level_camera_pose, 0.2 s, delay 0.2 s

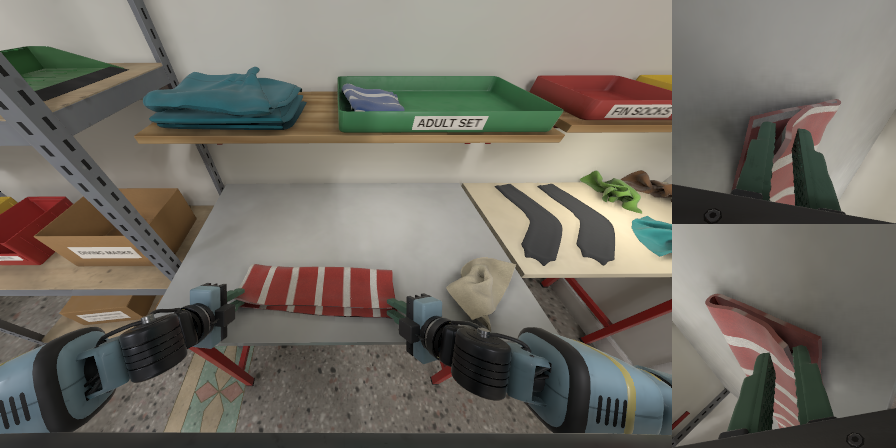R 133 511 224, -38 65 66, 1 72 -70, 16. L -236 512 251, 17 69 70, 0 -71 70, 15. Base. Head 0 46. Camera 1300, 0 72 70, 100 0 0
R533628306462565566501572430016 L441628313517569570500429570015 B500500500 E500500

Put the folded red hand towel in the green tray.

R539626304462565566501572430021 L435626311517569571500428570021
